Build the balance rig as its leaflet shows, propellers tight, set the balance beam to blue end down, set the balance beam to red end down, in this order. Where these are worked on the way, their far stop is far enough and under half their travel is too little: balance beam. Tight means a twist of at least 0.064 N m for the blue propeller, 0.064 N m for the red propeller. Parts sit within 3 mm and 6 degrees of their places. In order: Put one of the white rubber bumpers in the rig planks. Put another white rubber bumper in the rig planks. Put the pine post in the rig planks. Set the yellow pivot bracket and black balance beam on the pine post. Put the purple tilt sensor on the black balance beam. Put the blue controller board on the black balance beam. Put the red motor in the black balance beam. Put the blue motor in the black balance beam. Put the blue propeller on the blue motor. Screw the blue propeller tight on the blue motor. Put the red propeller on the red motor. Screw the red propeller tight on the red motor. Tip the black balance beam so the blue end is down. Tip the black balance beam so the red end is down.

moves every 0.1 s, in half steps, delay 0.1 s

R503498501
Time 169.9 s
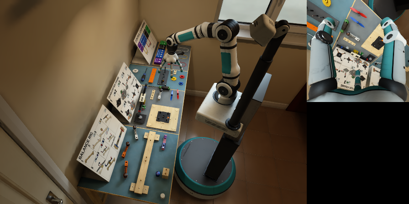C549 R534764564500600500449500414158t500410647i585472647m553573647r447573647l415472647e600649506

Ri502499499l498499499
Ri510497495l490497495
Ri519494489l481494489
Ri518494489l482494489
Ri516495489l484495489
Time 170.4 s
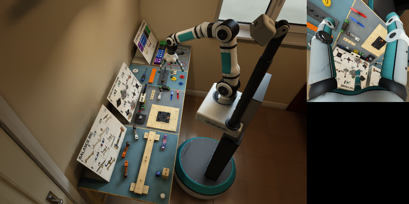C549 R534764564500600500449500414158t500410647i598468640m553573647r447573647l402468640e600649506

Ri512496491l488496491
Ri507498494l493498494
Ri504499496l496499496
hold
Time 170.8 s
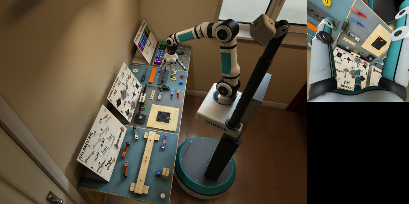C549 R534764564500600500449500414158t500410647i611464630m553573647r447573647l389464630e600649506

R497502499500504500500t500504500m498497500r502497500
R489508501500508500500t500507500m496494500r504494500
R480516501500514500500t500510500m494492500r506492500
R474522502500520500500t500510500m494492500r506492500
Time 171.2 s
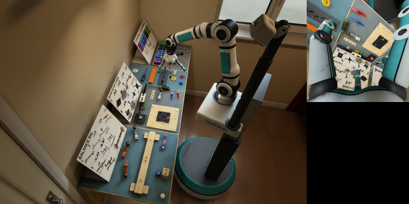C549 R532765565500600500445500417153t500416647i613464629m550568647r450568647l387464629e599650507

R465528502501524502500t500509500m494492500r506492500
R457532504501526502500t500507500m494491500r506491500
R455534505500528500500t500505500m494491500r506491500
R457534508500528500500t500505500m494491500r506491500
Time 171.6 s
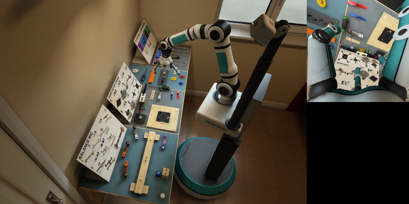C549 R524772565501600500430500429129t500427647i613464629m542558647r458558647l387464629e592653512

R457534508501528502500t500506500m493491500r507491500
R455536509501528502500t500507500m493491500r507491500
R455536509501528502500t500508500m493491500r507491500
R456534507501530502500t500508500m493491500r507491500
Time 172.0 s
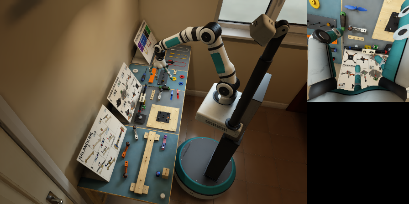C549 R513781567501600500416501446106t500434647i613464629m535547647r465547647l387464629e582659517

R458532506501530502500t500508500m493491500r507491500
R458534506501528502500t500508499m493491497r507491497
R456534507499528503500t500509499m493490493r507490493
R454536507498528501500t500510500m493490490r507490490
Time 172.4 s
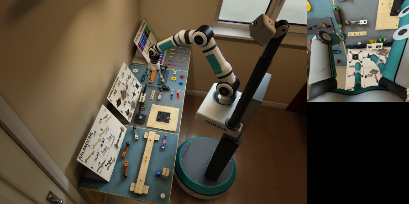C549 R503789569500600500406501466081t500444647i613464629m526536646r474536646l387464629e573666521

R455538509500528500500t500510500m494491488r506491488
R458542510501528502500t500511496m497496494r503496494
R462550508501526502500t500511492m498497496r502497496
R463562507501524502500t500511489m498498499r502498499
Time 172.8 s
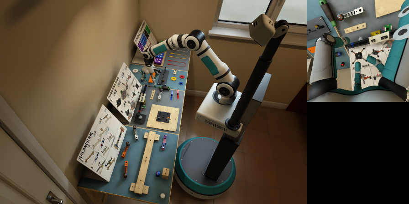C549 R493798571500600500401500487056t500457644i613464629m519527634r481526634l387464629e564676525

R463562507501520502500t500510490
R467554506501518502500t500506497i500500501m499498498r501498498l500500501
R477542503501514502500t500508497i498500502m495493495r505493495l502500502
R485530501501510502500t500499500i500500501m500500499r500500499l500500501
